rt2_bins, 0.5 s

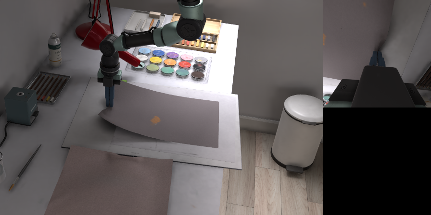R 159 -203 32, 0 0 -100, 75 -66 0, 3. Camera 860 1009 1044, -50 -64 -59, -82 57 8

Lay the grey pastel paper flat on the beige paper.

0 110 142 202 128 128 128 236
